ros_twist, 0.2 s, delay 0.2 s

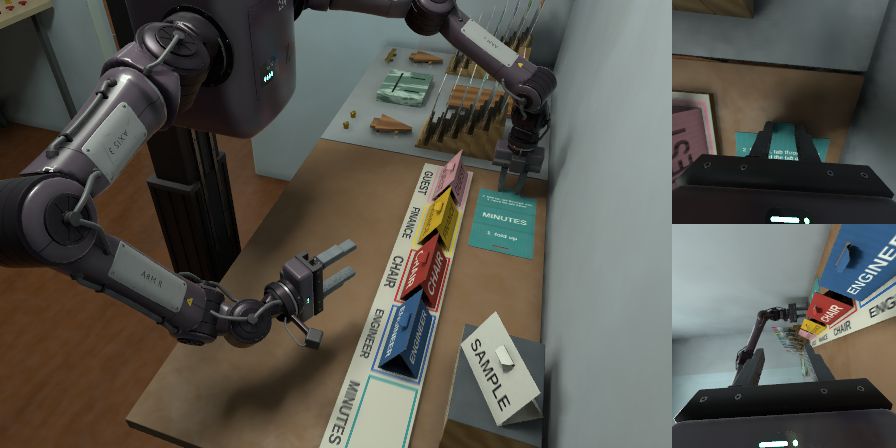R 344 -206 160, 50 87 0, 0 0 -100, 56. L 609 314 12, 0 0 -100, 100 0 0, 31. Base. Camera 525 -789 783, -24 71 -66, 94 33 0

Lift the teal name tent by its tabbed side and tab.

right_twist: {linear: {x: 0.000, y: 0.002, z: 0.000}, angular: {x: 0.00, y: 0.00, z: 0.00}}
right_gripper: {position: 0.056}
left_twist: {linear: {x: 0.002, y: 0.002, z: 0.060}, angular: {x: -0.24, y: 0.01, z: 0.02}}
left_gripper: {position: 0.000}
cmd_vel: {linear: {x: 0.000, y: 0.000}, angular: {z: 0.00}}
